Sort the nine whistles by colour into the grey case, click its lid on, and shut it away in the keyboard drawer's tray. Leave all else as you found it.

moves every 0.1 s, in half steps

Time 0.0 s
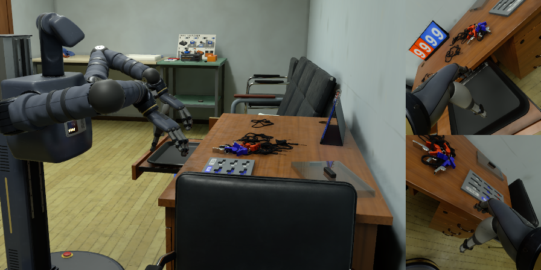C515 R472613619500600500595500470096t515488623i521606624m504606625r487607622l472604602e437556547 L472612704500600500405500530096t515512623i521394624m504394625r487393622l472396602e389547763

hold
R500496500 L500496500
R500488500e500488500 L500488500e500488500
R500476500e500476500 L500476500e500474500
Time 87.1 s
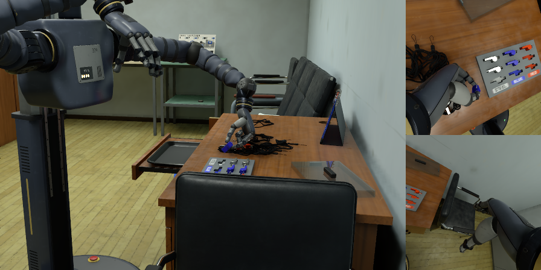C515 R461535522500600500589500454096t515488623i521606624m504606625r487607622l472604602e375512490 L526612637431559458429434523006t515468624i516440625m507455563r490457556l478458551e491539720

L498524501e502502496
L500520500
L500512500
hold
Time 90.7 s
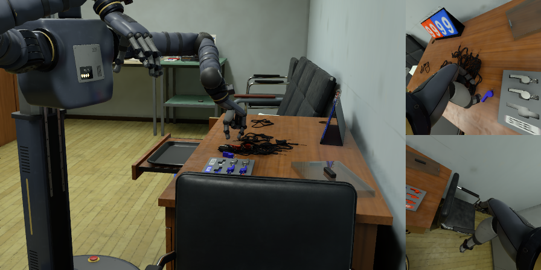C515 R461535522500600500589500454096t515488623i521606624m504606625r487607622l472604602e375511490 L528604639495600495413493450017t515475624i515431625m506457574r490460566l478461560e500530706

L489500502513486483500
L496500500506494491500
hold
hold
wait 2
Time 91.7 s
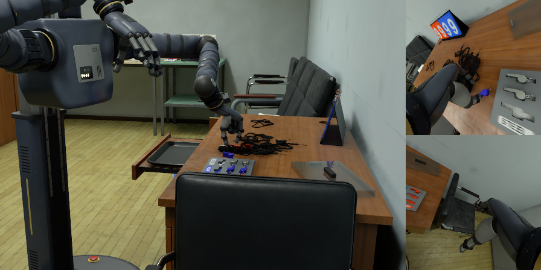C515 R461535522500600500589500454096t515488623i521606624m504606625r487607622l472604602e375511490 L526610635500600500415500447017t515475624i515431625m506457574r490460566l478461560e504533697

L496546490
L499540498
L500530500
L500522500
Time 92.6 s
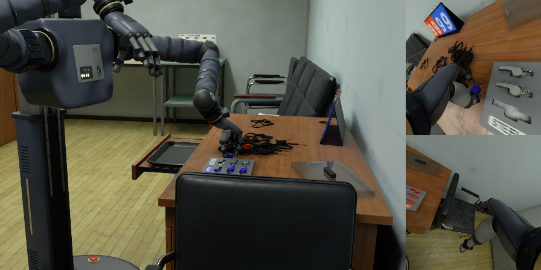C515 R461535522500600500589500454096t515488623i521606624m504606625r487607622l472604602e375511490 L526619634500600500415500448016t515475624i515431625m506457574r490460566l478461560e505538694

Lt500496500i500504500
Lt500496500i500504500
Li500504500
Lt500497500i500504500
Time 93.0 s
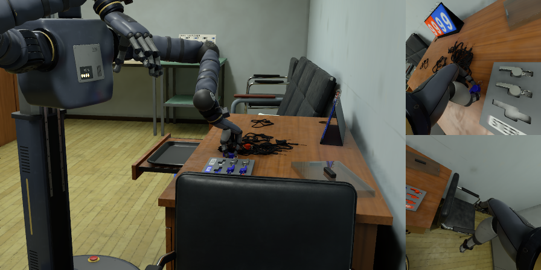C515 R461535522500600500589500454096t515488623i521606624m504606625r487607622l472604602e375511490 L526619634500600500415500448008t515470624i515436625m506457574r490460566l478461560e505538694

Lt500497500i500505500
Lt500498499i500503499r500500499
Lt501494498i501506498m500500497r500500497l501500497
hold
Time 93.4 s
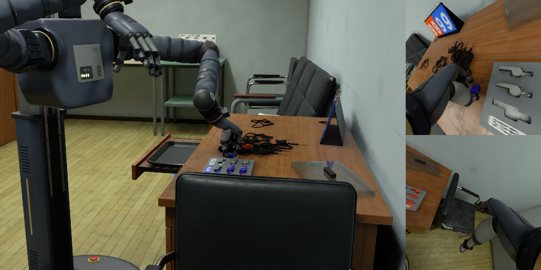C515 R461535522500600500589500454096t515488623i521606624m504606625r487607622l472604602e375511490 L526619634500600500415500448007t515469624i515438625m506456573r490460564l479461558e505538694

L499496498t501492498i501506498m500500497r500500497
L499486498m500500497r500500497l501500498
L498472497500506500500t500493499m500500497r500500497l500500498
L499464494500514500500m500500497r500500497l500500498
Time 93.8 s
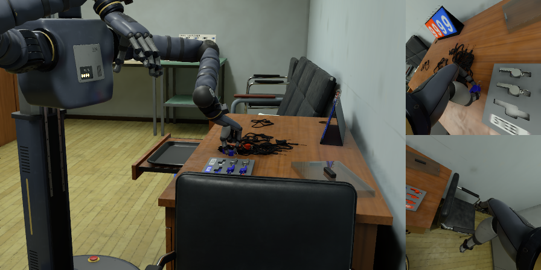C515 R461535522500600500589500454096t515488623i521606624m504606625r487607622l472604602e375511490 L525615633500600500413500451006t515468624i515438625m506456569r490460561l479461555e505537695

L499464491500518500500m500500497l500500498e499476513
L500470493500518500500e498478508
L500478496501512502500m500500497r500499499l500499498e499484506
hold
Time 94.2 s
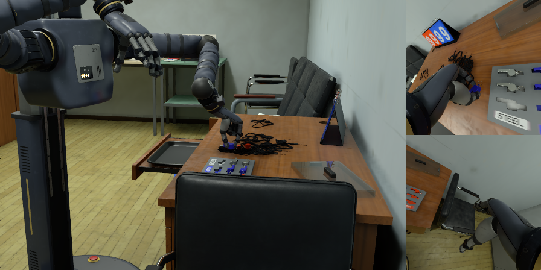C515 R461535522500600500589500454096t515488623i521606624m504606625r487607622l472604602e375511490 L525610632500600500408500460006t515468624i515438625m506456566r490460559l479460553e504532697

L500498500500502500500
L500500500m500499499r500499499l500499499
hold
hold
L494500487500510500500r499499499
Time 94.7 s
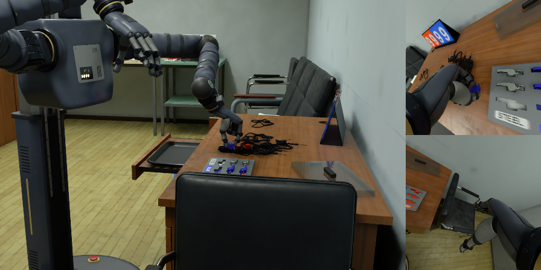C515 R461535522500600500589500454096t515488623i521606624m504606625r487607622l472604602e375512490 L525610632500600500408500461007t515468624i515438625m506455564r490459558l478459552e504532697

L488500470501522497500
L483498450503538493500
L477496434506550491500
L472496418509564492500e513486449
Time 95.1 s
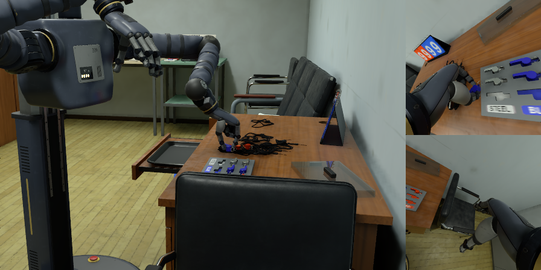C515 R461535522500600500589500454096t515488623i521606624m504606625r487607622l472604602e375512490 L522609622504600502401504486007t515468624i515438625m506455564r490458557l478459552e506533692

L470494408511572491500
L467494405514576491500
L464500409515572493500e510488444
L471512419511560495500e507492444
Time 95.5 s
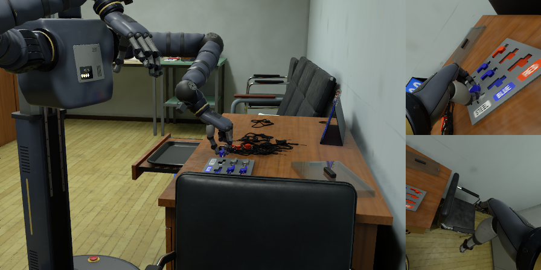C515 R461535522500600500589500454096t515488623i521606624m504606625r487607622l472604602e375512490 L515609603512599508408508539007t515468624i515438625m506455564r490458557l478459552e508529679

L478522431508546497500e505498447
L486530455504528500500e501512464
L491530475502512499500e499522472
L496518490e500514488
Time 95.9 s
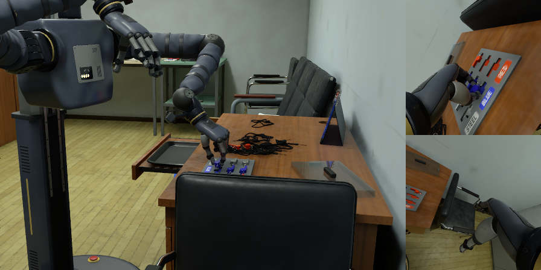C515 R461535522500600500589500454096t515488623i521606624m504606625r487607622l472604602e375512490 L512614592516598510420507559007t515468624i515438625m506455564r490458557l478459552e508531670

L499506498
hold
hold
hold
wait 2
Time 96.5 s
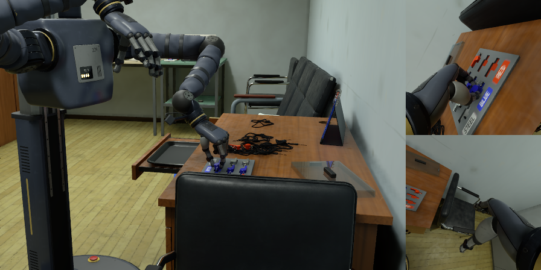C515 R461535522500600500589500454096t515488623i521606624m504606625r487607622l472604602e375511490 L512615592516598509420507560007t515468624i515438625m506455564r490458557l478459552e508532670

L498500501
L497504502
hold
L498504501
